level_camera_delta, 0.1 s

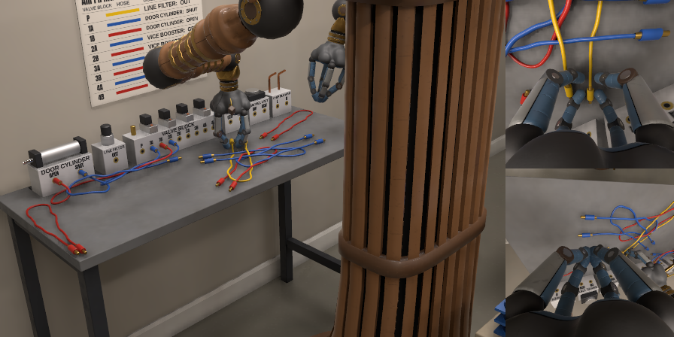R 196 619 1999, -29 95 -13, -96 -28 5, 0, tips 0 -9 179, 9 0 180, 0 10 180, -9 0 180. L -100 748 1957, 0 100 0, -64 0 -77, 33, tips 0 26 179, 26 0 179, 0 -26 179, -26 0 179. Base. Camera 766, -2 40 92, 100 4 0

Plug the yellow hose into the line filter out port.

R500500500t500529479i458500465m500457465r542500465 L500505499500500500501t500500500i500500500m500500500r500500500 B500500500
